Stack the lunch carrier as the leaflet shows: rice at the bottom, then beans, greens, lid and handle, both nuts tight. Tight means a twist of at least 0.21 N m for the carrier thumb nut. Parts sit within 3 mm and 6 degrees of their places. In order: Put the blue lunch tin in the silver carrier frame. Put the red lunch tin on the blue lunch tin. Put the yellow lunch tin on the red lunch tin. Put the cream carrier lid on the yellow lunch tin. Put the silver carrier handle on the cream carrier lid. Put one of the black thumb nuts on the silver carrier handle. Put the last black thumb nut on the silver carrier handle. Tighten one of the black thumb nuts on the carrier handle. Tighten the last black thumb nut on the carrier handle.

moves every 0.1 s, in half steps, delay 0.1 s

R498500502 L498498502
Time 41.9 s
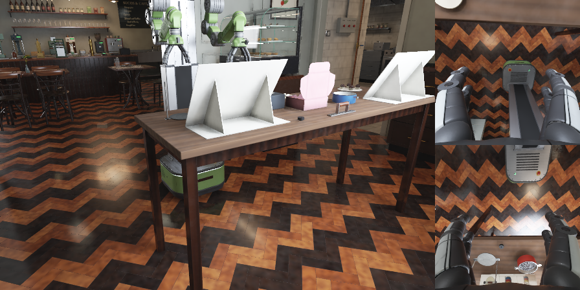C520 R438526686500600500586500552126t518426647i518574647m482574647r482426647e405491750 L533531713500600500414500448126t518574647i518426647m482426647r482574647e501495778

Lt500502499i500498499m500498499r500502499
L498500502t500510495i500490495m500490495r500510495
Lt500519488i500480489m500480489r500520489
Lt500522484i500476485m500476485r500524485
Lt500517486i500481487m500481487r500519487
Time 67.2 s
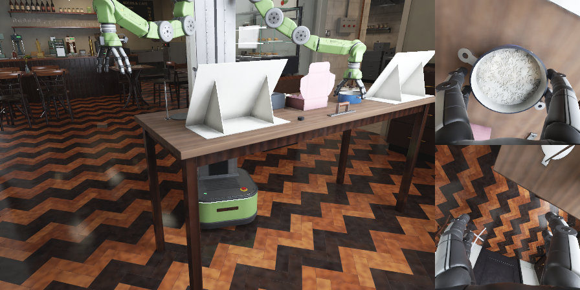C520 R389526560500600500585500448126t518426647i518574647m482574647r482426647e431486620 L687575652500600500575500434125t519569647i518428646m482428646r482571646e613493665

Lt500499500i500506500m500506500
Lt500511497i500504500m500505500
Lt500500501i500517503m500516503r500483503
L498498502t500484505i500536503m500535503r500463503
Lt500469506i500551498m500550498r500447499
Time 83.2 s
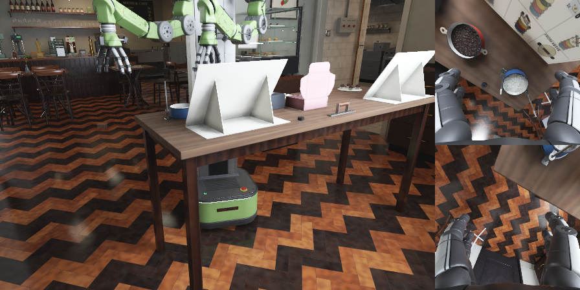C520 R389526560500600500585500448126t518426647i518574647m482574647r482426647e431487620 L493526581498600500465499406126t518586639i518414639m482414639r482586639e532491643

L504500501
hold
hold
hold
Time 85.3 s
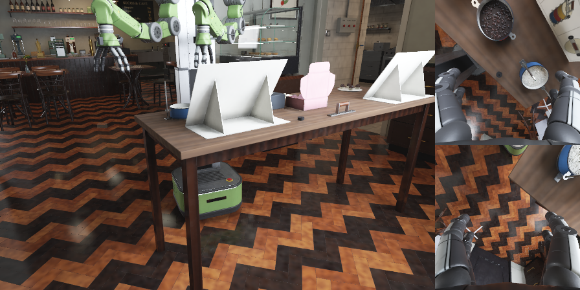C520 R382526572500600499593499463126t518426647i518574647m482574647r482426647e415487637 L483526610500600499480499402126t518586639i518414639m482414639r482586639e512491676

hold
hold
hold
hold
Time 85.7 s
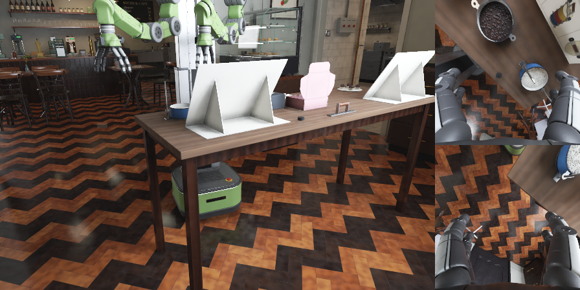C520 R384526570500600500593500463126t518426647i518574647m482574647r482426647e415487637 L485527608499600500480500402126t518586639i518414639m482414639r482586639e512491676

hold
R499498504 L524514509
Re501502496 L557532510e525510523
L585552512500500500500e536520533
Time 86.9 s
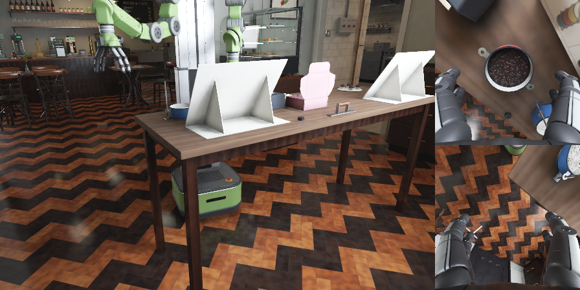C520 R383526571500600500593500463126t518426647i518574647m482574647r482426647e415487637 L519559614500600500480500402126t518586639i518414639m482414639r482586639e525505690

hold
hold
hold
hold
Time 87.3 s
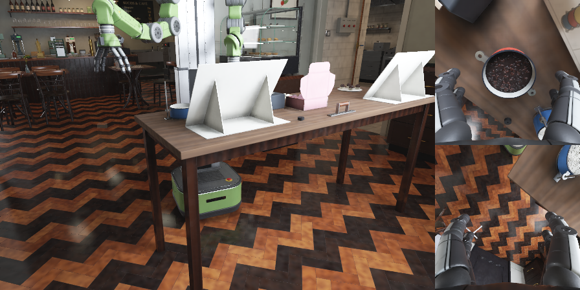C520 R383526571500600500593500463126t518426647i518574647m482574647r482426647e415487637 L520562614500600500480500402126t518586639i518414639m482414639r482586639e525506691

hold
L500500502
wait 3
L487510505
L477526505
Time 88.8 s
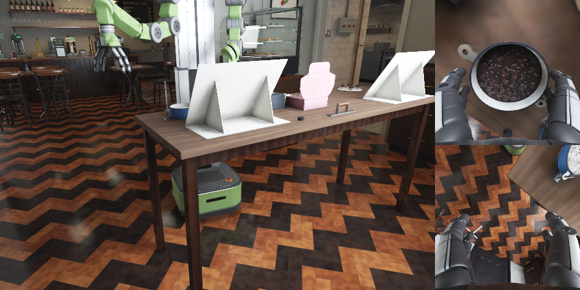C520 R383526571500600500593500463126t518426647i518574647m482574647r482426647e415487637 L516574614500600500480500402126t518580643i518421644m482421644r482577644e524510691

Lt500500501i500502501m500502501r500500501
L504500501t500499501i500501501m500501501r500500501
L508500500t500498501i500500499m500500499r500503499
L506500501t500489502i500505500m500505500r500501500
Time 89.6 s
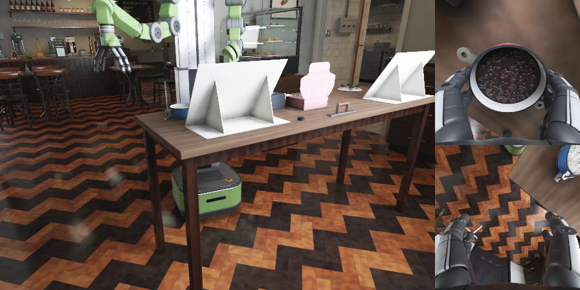C520 R383526571500600500593500463126t518426647i518574647m482574647r482426647e415487637 L517575614500600500480500402118t518568647i518434646m482435647r482573647e524510691

Lt500478504i500533503m500533503r500465506
Lt500465503i500551499m500550499r500449503
Li500550498m500548498r500453502
hold
L500502502i500550498m500548498r500455502
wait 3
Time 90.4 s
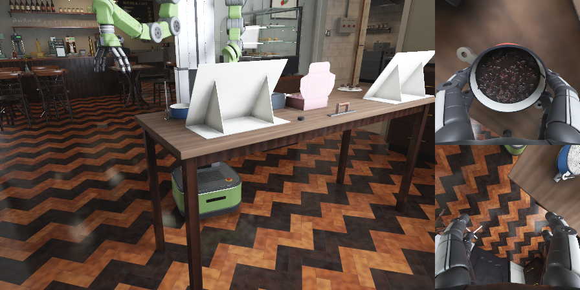C520 R383526571500600500593500463126t518426647i518574647m482574647r482426647e415487637 L517574614500600499480499402113t519565648i518436647m482438648r482564649e524510691

L501498504
L500472502
L498438500
L493400495500502498500
L486376493500504500500
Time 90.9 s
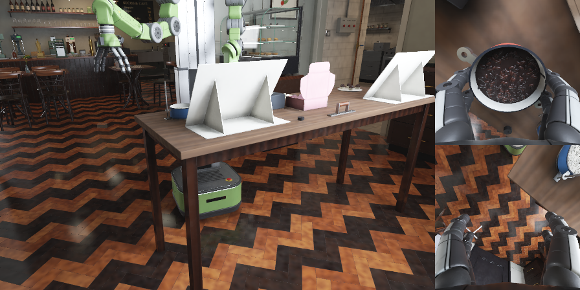C520 R383526570500600500593500463126t518426647i518574647m482574647r482426647e415487637 L516567614500600500480500402113t519565648i518436647m482438648r482564649e524507691

L474368485500506500500
L460372478500508500500
L444384469500510500500
L430392462500510500500
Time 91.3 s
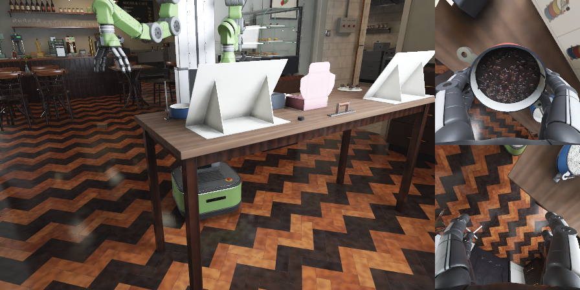C520 R383526571500600500593500463126t518426647i518574647m482574647r482426647e415487637 L510542611500600500476500403113t519565648i518436647m482438648r482564649e521497683

L416406455500508500500
L408420452500508500500
Re500502498 L399438450500508500500e451432433
L394454447498508502500e446442430
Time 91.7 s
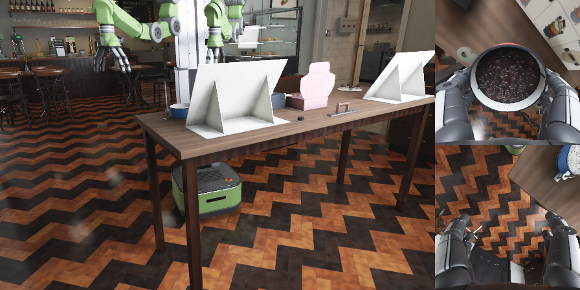C520 R383526570500600500593500463126t518426647i518574647m482574647r482426647e415487637 L492525601501600500470501405113t519565648i518436647m482438648r482564649e512484670

Re500494500 L390478444498508502500i501551498r501456502e442460429
L390500444498506502500e439472434
L394514445496506501500
L405524451
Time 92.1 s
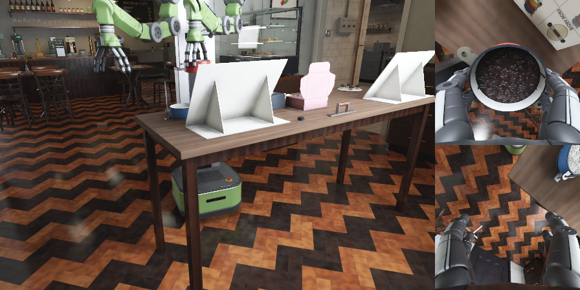C520 R383526570500600500593500463126t518426647i518574647m482574647r482426647e415487637 L470523590501600501465502406113t519565648i518436647m482438648r482564649e499476656

L433526465497504503500
L463524481
L485516495i501551498m501549498r501457502
R503496505 L496506499
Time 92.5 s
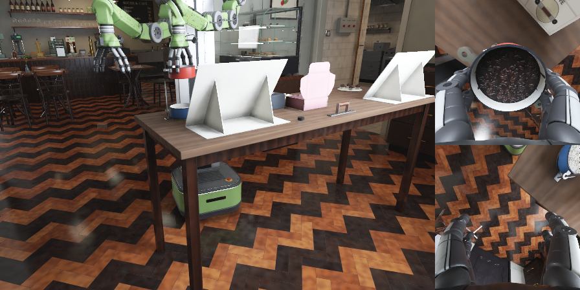C520 R383526570500600500593500463126t518426647i518574647m482574647r482426647e415487638 L457529583501600501463502407113t519565648i518436647m482438648r482564649e493474651

L500500502
L500500502i501551498m501549498r501457502
Li501551498m501549498r501457502
L500496502498500500500i501551498m501549498r501457502
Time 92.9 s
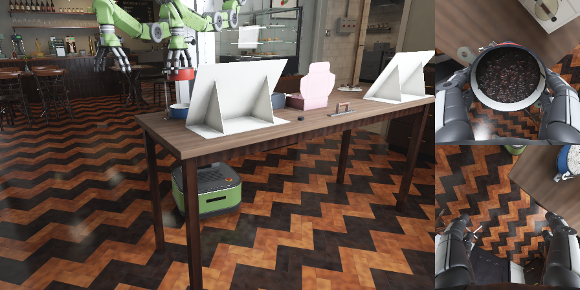C520 R383526571500600500593500463126t518426647i518574647m482574647r482426647e415487638 L456530583500600500463500407113t519565648i518436647m482438648r482564649e493475651

Li501551498m501549498r501457502
Li501551498m501549498r501457502
Li501551498m501549498r502457502
Li501551498m501549498r502457502
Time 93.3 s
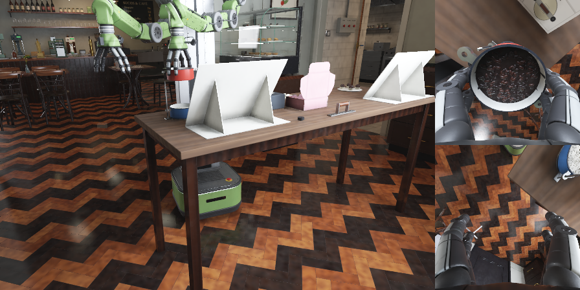C520 R383526571500600500593500463126t518426647i518574647m482574647r482426647e415487638 L456530583500600500463500407113t519565648i518436647m482438648r482564649e493475651

L503496503t498467502i502551498m502549498r502457502
L503496503i502551498m502549497r502457502
Li502551498m502549497r502457502
Li502551498m502549497r502457502
Li502551498m502549498r502457502
Li502551498m502549498r502457502
L501508506i502551498m502549497r502457502
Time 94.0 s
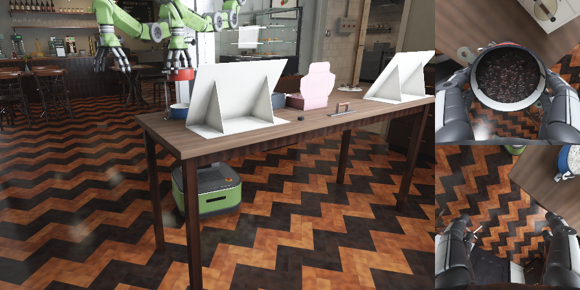C520 R383526570500600500593500463126t518426647i518574647m482574647r482426647e415487638 L456530583500600500463500407113t519565648i518436647m482438648r482564649e493475651

L501532504i502551498m502549497r502457502
L503546503502502500500i502551498m502549497r502457502
L502540502i502551498m502549497r502457502
L502526502i502552498m502549497r502457502
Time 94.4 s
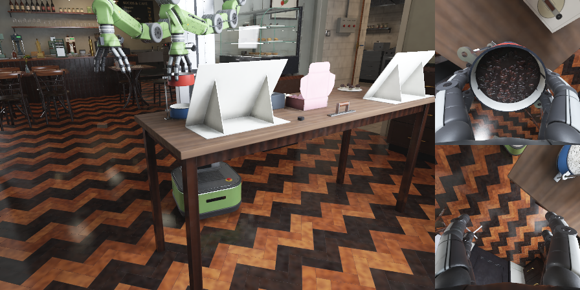C520 R383526571500600500593500463126t518426647i518574647m482574647r482426647e415487638 L456537583501600501462501407113t519565648i518436647m482438648r482564649e493477651

L501518504i502552498m502549497r502457502
L501508504i502552498m502549497r502457502
Li502552498m502549497r502458502
Li502552498m502549497r502458502
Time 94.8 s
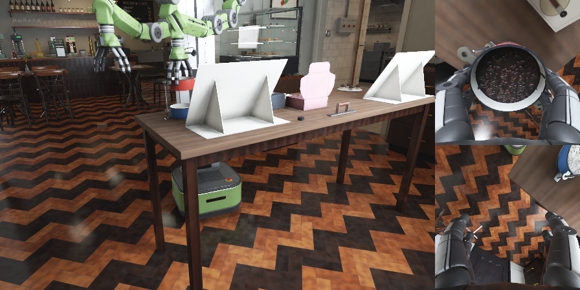C520 R383526571500600500593500463126t518426647i518574647m482574647r482426647e415487638 L456541583500600500462501407113t519565648i518436648m482438648r482564649e493479651

Li502552498m502549497r502458502
Li502552497m502549497r502458501
L503512503i502552497m502549497r502458501
L503540503i502552498m502549497r502458502
L501566506i502552498m502549497r502458502
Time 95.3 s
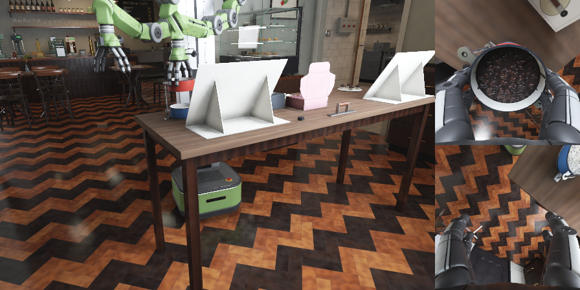C520 R383526571500600500593500463126t518426647i518574647m482574647r482426647e415487638 L456545583500600501462501407113t519565648i518436648m482438648r482564649e493480651

L501576504i502552498m502549497r502458502
L503574505i502552498m502549498r502458502
L503556503i502552498m502549498r503458502
L503536503t499483502i501526502m501525502r501479503
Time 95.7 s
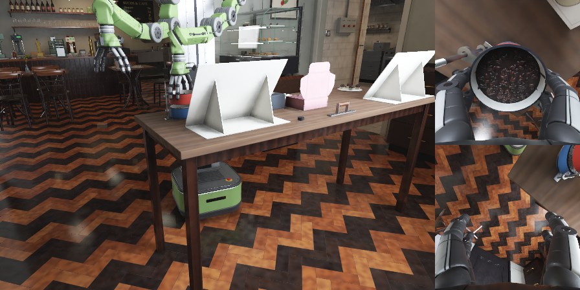C520 R383526570500600500593500463126t518426647i518574647m482574647r482426647e415487638 L456558583501600501462501407113t519566648i518436648m482438648r482564649e493481650

L501514504t500501500i500501500m500501500r500500501
Li500499500m500499500r500501500
Lt500501500i500499500m500499500r500501500
Lt500501501i500499501m500499501r500500501
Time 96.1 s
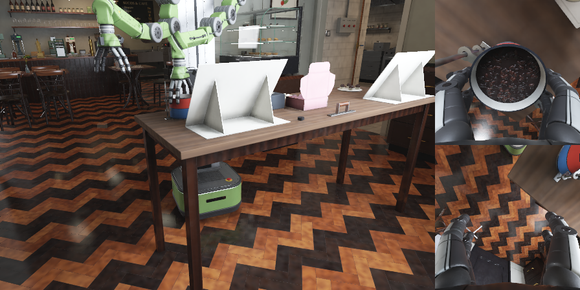C520 R383526571500600500593500463126t518426647i518574647m482574647r482426647e415487638 L456561583500600500462500407118t519568647i518434647m482436648r482567649e492481649

Li500499501m500499501r500501500
Lt500501501i500499501
hold
L503498505t499507498i500494499m500493499r500508496
Lt499510496i500491497m500489497r500512494
Li500492497m500490496r500511494
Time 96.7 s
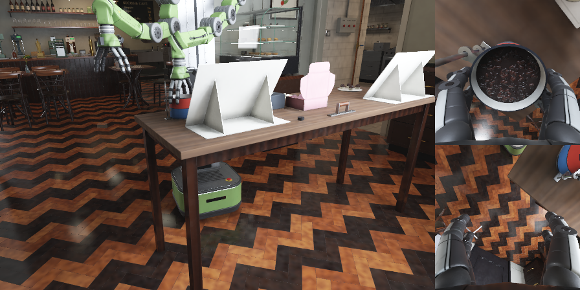C520 R383526571500600500593500463126t518426647i518574647m482574647r482426647e415487638 L456562583500600500462501407126t519574647i518429647m482430648r482572647e492481649

Lt500503498r500506497
Lt500499500r500501500
Lm500498499r500498501
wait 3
L503496503
hold
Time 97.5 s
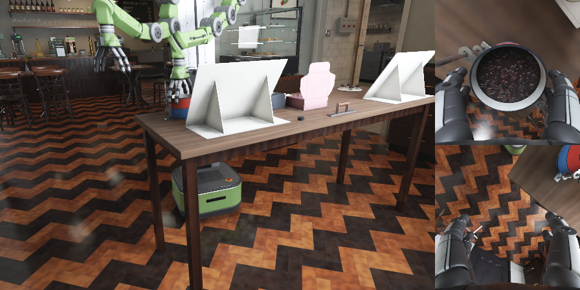C520 R383526571500600500593500463126t518426647i518574647m482574647r482426647e415487637 L456561583500600500462501407126t518578645i518423645m482422644r482578644e492481649

hold
hold
L501464506
L501428506
L501392504
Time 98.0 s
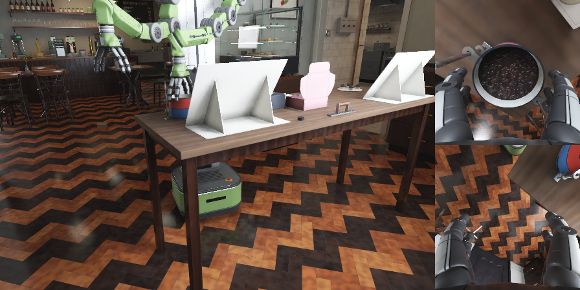C520 R383526570500600500593500463126t518426647i518574647m482574647r482426647e415487637 L456555583500600500462500407126t518578645i518423645m482422644r482578644e493482651

L503380505500498500500
L510386506500492500500
L521408512502484500500
L548430522502472500500
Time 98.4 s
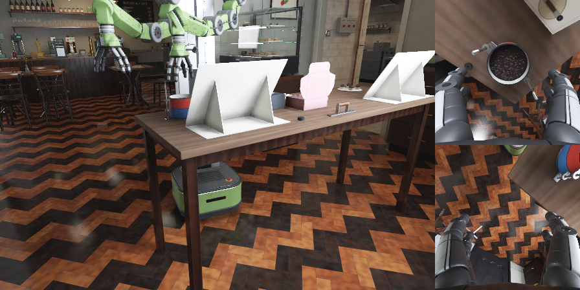C520 R383526571500600500593500463126t518426647i518574647m482574647r482426647e415487637 L458533584500600499467499406126t518578645i518423645m482422644r482578644e495479652

L579448536502460500500
L607470548502456500500
L623486555502458500500
L629502558504460499500
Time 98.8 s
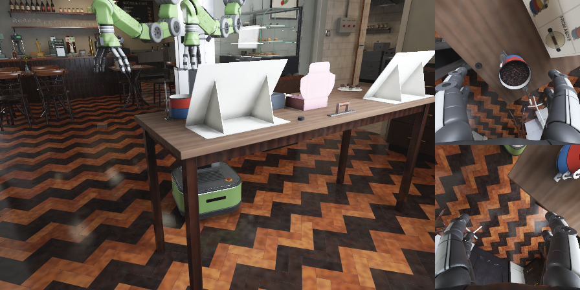C520 R383526571500600500593500463126t518426647i518574647m482574647r482426647e415487637 L477526591499600498495498400126t518578645i518423645m482422644r482578644e506484662

L629510558503462497500t500502499i500498498m500498499r500502499
Re500502498 L629514556503460497500e558510561
Re500504498 L626516554503456497500i500498499e554506562
L627516556502452500500r500501500
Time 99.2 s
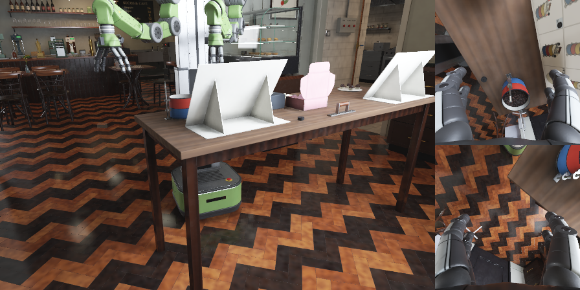C520 R383526571500600500593500463126t518426647i518574647m482574647r482426647e415487637 L504528602499600499523499403126t518580644i518421643m482421644r482579643e519488675

L629520558502452500500
L629518556502450500500
L629518556503448497500
L629516556503448497500
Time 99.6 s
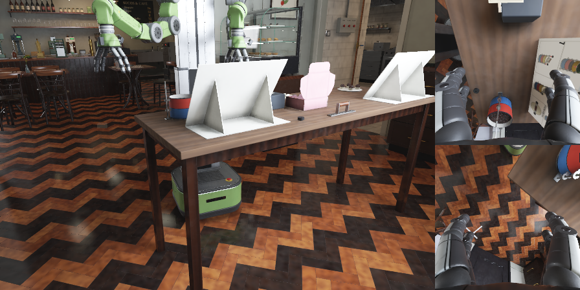C520 R383526571500600500593500463126t518426647i518574647m482574647r482426647e415487637 L529531612499600499555500417126t518580644i518420644m482420643r482580643e527493686

L629516556502448498500t500502499i500498499m500498499r500502499
L627518558502448500500
L627518558502446500500t500501499
L628518560502446498500
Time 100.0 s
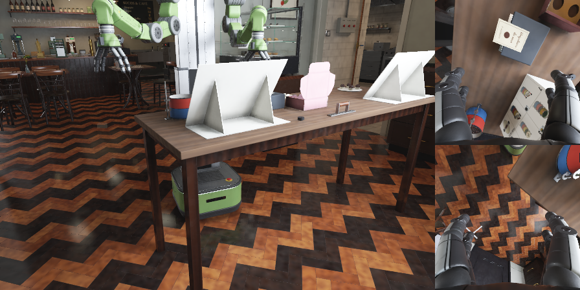C520 R383526571500600500593500463126t518426647i518574647m482574647r482426647e415487637 L552534621499600500579501438126t518582643i518419643m482419643r482581643e532495691

L627518565502446498500
L624520569502444498500
L620520572502444498500
L617520577502444498500
